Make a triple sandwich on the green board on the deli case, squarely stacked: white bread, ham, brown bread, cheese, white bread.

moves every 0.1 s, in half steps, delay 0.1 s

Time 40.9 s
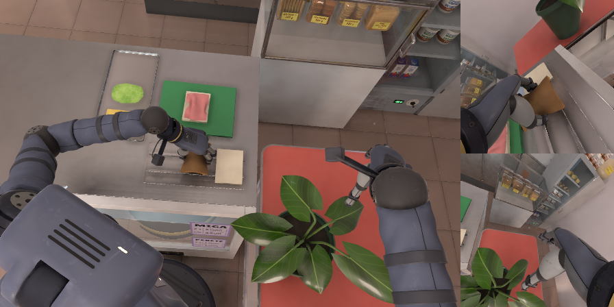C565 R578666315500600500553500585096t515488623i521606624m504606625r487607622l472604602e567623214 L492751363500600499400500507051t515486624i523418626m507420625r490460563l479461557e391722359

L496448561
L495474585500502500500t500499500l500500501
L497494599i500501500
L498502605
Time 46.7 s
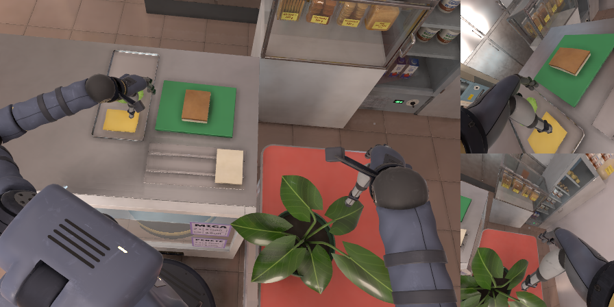C565 R578666315500600500553500585096t515488623i521606624m504606625r487607622l472604602e567623214 L445746405500600501456501410091t515506625i524400625m507400625r490460566l479461559e360705350

L454510490500466500500
L457510492500468500500
L461512493500472500500
L467512494500476500500
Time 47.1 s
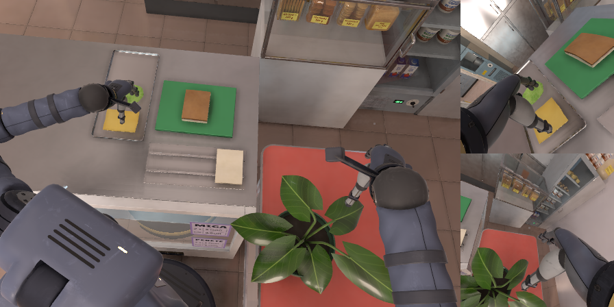C565 R578666315500600500553500585096t515488623i521606624m504606625r487607622l472604602e567623214 L435748403500600501479501402091t515506625i524400625m507400625r490460566l479461559e355702347

L471512494500482502500
L473512494500486500500
L477510493500490500500
L483506494
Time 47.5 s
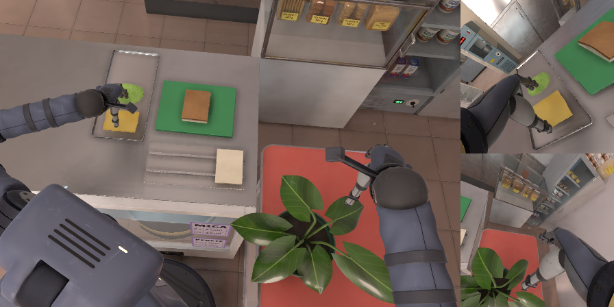C565 R578666315500600500553500585096t515488623i521606624m504606625r487607622l472604602e567623214 L429751402500600502491502400091t515506625i524400625m507400625r490460566l479461559e352699345

L492502497500498500500
hold
hold
L500512498
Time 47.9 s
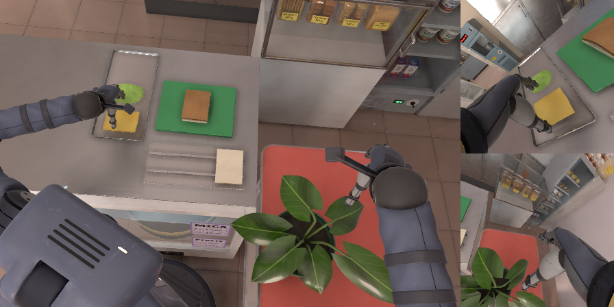C565 R578666315500600500553500585096t515488623i521606624m504606625r487607622l472604602e567623214 L428751402500600502492502400091t515506625i524400625m507400625r490460566l479461559e351698344

L499526496
L499540496498500500500
L500546498
L500544498
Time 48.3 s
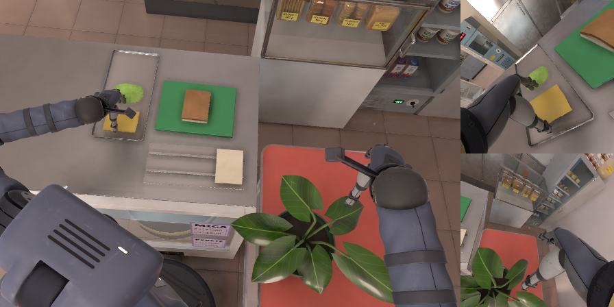C565 R578666315500600500553500585096t515488623i521606624m504606625r487607622l472604602e567623214 L428759401500600501492501400091t515506625i524400625m507400625r490460566l479461559e352701344

L502534498
L500524498e502504502
L500514500
L498506500
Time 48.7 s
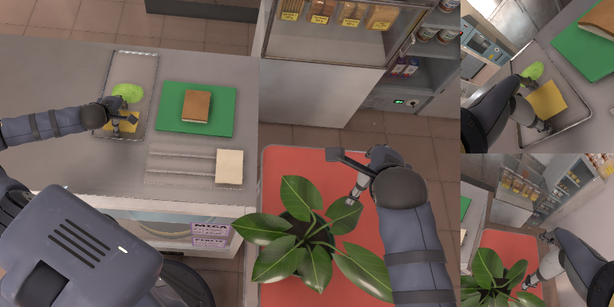C565 R578666315500600500553500585096t515488623i521606624m504606625r487607622l472604602e567623214 L428764401500600501492501400091t515506625i524400626m507401625r490460566l479461559e352703344

hold
hold
Lt500497500i500504500m499504500
Lt500489500i500512500m499512500
hold
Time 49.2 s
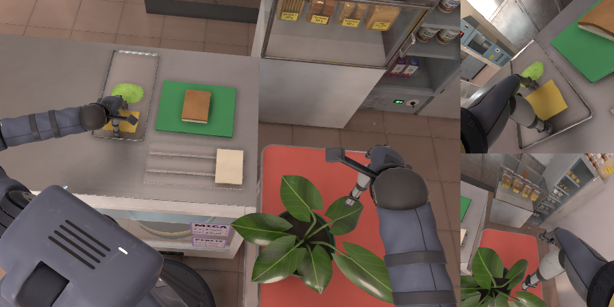C565 R578666315500600500553500585096t515488623i521606624m504606625r487607622l472604602e567623214 L428764401500600502492501400085t515504625i523405626m506403625r490460566l479461559e352703344

Lt500488500i500511500m500513501
L500506500t500488500i500511500m500512500
Lt500488500i500511500m500512500
Lt500488500i500511500m500512500
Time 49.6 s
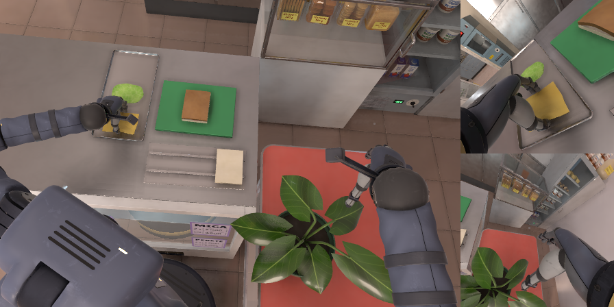C565 R578666315500600500553500585096t515488623i521606624m504606625r487607622l472604602e567623214 L428764401500600501492501400061t515495624i524419626m506418625r490460566l479461559e352703344

Lt500488500i500512500m500512500
Lt500488500i500512500m500512500
Lt500489500i500513500m500512500
Lt500489500i500514499m500512500
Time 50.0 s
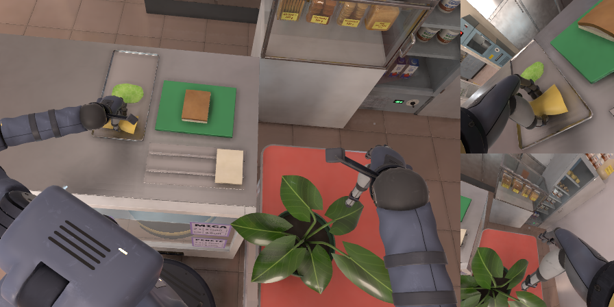C565 R578666315500600500553500585096t515488623i521606624m504606625r487607622l472604602e567623214 L428764401500600501492501400038t514485624i524432626m506433625r490460566l479461559e352703344

Lt501489500i500507499m500505500
Lt501488500i500506500m500505500
Lt501486500i500502500m500503500
Lt501485499
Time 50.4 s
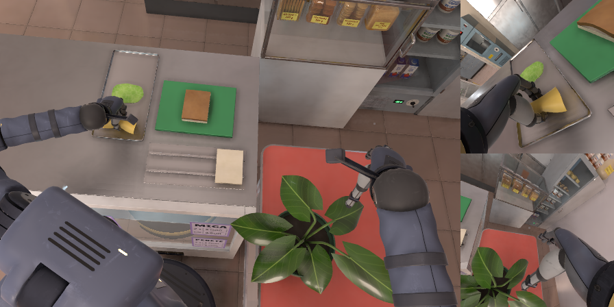C565 R578666315500600500553500585096t515488623i521606624m504606625r487607622l472604602e567623214 L428764400500600500492500400023t514478625i524440626m506440626r490460566l479461559e352703344

Lt501492498i499504499m500504499
Lt501484496i499509498m500508497r500500498l500500498
Lt502480493i498512496m500511495r500500497l501500497
Lt502479493i498510496m499510495
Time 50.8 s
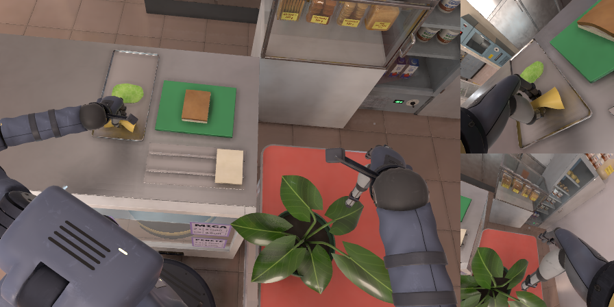C565 R578666315500600500553500585096t515488623i521606624m504606625r487607622l472604602e567623214 L428764400500600500492500400001t515464622i523448624m506448623r490460564l479461558e352703344

Lt502486495m499506497r500500497l501499497
Lt501493498i499504499m500503499r500500497
Ll500500498
L500498500t501494499m500503500r500500497l500500498
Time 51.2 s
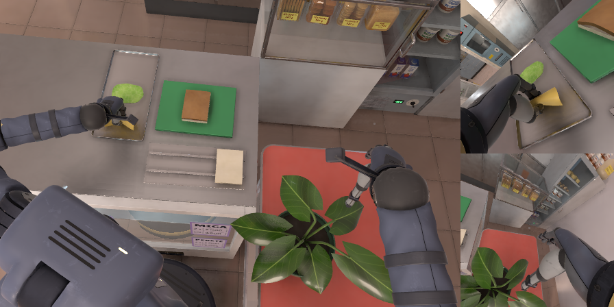C565 R578666315500600500553500585096t515488623i521606624m504606625r487607622l472604602e567623214 L428765401500600501492501400000t515463622i522449624m506448623r490460561l479460555e352703344

L500492500i500504499l500500498
L502478502500502500500t501494499r500499497l500499498
L500462500500504500500i500504499l500499498
L500452500500510500500m500503499
